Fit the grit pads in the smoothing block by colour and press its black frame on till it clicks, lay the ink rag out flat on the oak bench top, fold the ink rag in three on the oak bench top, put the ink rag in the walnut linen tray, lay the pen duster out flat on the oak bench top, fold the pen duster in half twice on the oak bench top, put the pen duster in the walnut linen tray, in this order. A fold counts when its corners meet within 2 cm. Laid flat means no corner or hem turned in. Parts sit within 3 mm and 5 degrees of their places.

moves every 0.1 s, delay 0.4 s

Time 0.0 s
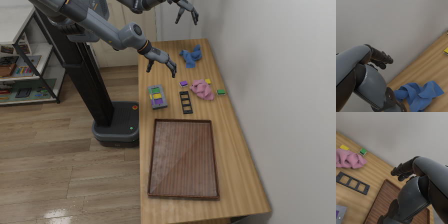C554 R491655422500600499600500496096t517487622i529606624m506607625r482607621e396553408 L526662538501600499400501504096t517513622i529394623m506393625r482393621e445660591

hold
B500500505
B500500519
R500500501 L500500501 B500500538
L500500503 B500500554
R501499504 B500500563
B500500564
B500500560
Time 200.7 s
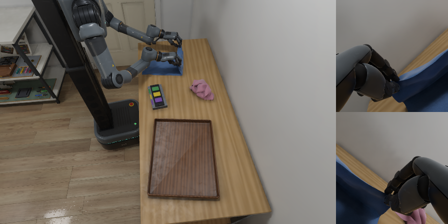C554 R514719508557582498582443507000t518540622i524555625m506552623r486543556e427676428 L517719559559581497420559514000t517459623i524445625m506449623r486457556e385681585

R494505500 L493506501500499499500
R495504501 L495504501
R496503501 L497503500
hold
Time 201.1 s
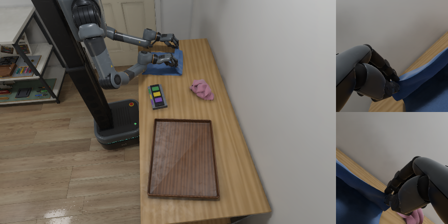C554 R509721508565576498576436507000t518540622i524555625m506552623r486543556e425676428 L512722559565576497425565515000t517459623i524445625m506449623r486457556e378684563

hold
R500500500 L500500500
Ri499483493
hold
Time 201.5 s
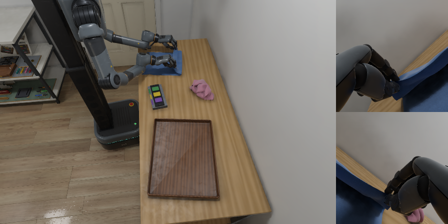C554 R507723508565576498576435507000t518540622i524555625m506552623r486543556e424676428 L510724559566575498426566514000t517459623i524445625m506449623r486457556e376684557

hold
Rm500489494
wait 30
R499500500 L498500500e498500505
R497500500 L496500500
R493500500 L493500500
R490500500 L490499500
R489500500 L489499501
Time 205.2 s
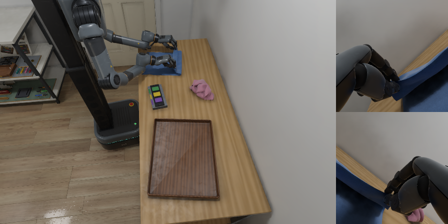C554 R507723508565576498576435507000t519540622i524555625m506551622r486543556e424676428 L510724559566575498426566514000t517459623i524445625m506449623r486457556e376684557

R490500500 L489500501
R493500500 L492500500
R496500500 L495501500
R498500500
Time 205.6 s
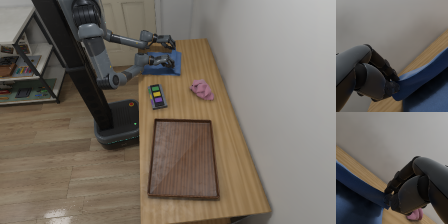C554 R504723508565576498576435507000t519540622i524555625m506551622r486543556e423676427 L507724559566575498426566514000t517459623i524445625m506449623r486457556e373683558

hold
hold
hold
hold
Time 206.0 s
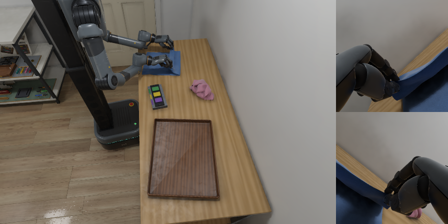C554 R501723508565576498576435508000t519540622i524555625m506551622r486543556e421676426 L504724559566575498426566514000t517459623i524445625m506449623r486457556e370683558

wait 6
Rt501521491i499488495m500494497r500500501 Lt503477489i499513494m500508495r500501501
Rt499501499i500504499m500510501r500499505 Lt501498498i500496499m500492500r500501505
Rt498478502i502516500m500520502r500500507 Lt500521501i502477501m500481501r500502507
Rt498471502i502521500m500524502r500498508 Lt499528501i502474500m500476501
Rt499474501i502518500m500520501r500498506 Lt499527501m500480501r500501505
Rt500488500i501513500m500513501 Lt499514500m500487501r500501504
Rm500506500 Lt500505500
Ri500503500 Lm500497500
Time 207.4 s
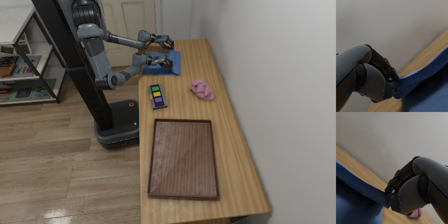C554 R501723508565576498576435507006t518537622i525560624m506560623r487542561e421676426 L504724559566575498426566514005t518462622i525439625m506441623r487459561e370683558

hold
Li500501500
hold
hold
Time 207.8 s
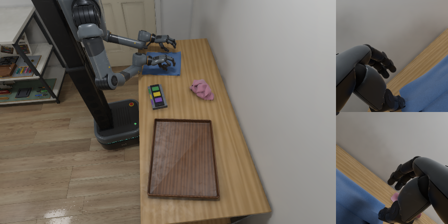C554 R501723508565576498576435507052t517512624i527580625m506580625r487540566e421676426 L504724559566575498426566514052t516488624i527419625m506420625r487460566e370683558

hold
Rt500501500 L501499500t500497500i500502500m500502500
R502499500500501501500t500506500i500497500m500497500 L502499500500500501500t500494500i500503500m500503500
R506498499500501503500t500503500i500498500m500498500 L506498499500501504500t500498500i500502500m500502500
R509498500500500506500t500507499i500497500m500497500r500500499 L510497499500501506500t500494499i500503499m500503499r500500499
R513499500501499509500t500499500i500499500m500499500r500501500 L514497499499500508500t500501500i500500499m500501500r500499500e520497562
R517499500501500511500 L516498498499500511500i500499500m500499500
R519499500501500512500t500497500m500501500r500500501e511499502 L518501498500500513500m500499500r500500501
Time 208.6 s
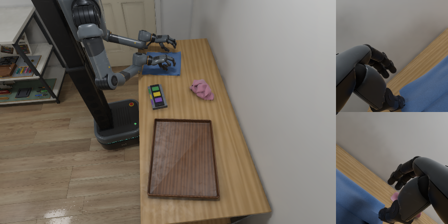C554 R502723508564577498577436507048t517515624i526579625m506579625r487540567e421676427 L504724559565576498425565514047t517484624i526421625m506421625r487460567e370683559

R519501500501500513500 L519503500500500514500m500499500
R520504499501500514500 L520505498500501514500
R521506500501500514500 L520506497500501514500
R520508500501499514500 L520508498500500514500
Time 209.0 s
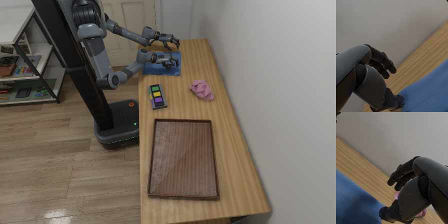C554 R507723508553585499585448507046t517516624i526578625m506578625r487541566e422676427 L510723558554584497417554514046t517484624i526422624m506422624r487459567e379682584

R518511500501499513500 L518510499500500514500
R512511500501500508500 L512511498500501509500
R505510500 L505510499500500504500
R500509499500500501500 L501509499
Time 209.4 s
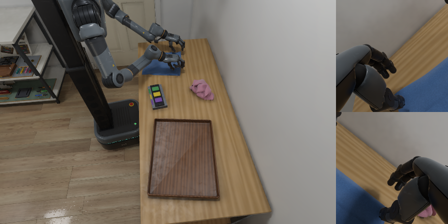C554 R516725508534594500594466506047t517515624i526578625m506579625r487540567e428676430 L518726558536593496408536514047t517485624i526421625m506421624r487460567e398673601

R499507500500500500500 L499507499
R500505500 L499505500
R500503500 L500503500
R499501500 L500501500
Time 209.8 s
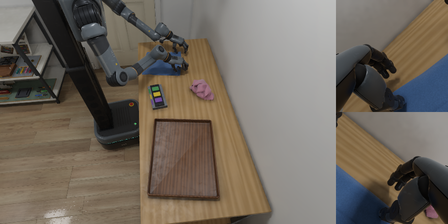C554 R520730508524597501597476506047t517515624i526578625m506579625r487540567e433676432 L522731558525597496404525514047t517485624i526421625m506421624r487460567e409668602

R497500500 L498500500
R495500500e500499497 L495501500
R493500500 L493501501
R492499500 L491500501
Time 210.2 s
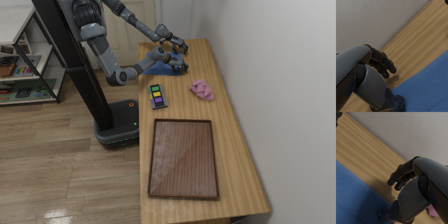C554 R520732508524597501597476506047t517515624i526578625m506579625r487540567e433676433 L522733558525597496404525514047t517485624i526421625m506421624r487460567e409669601

R490500501 L490500501
R490500501 L490501501
R491500501 L491500500
R491500501 L492500500
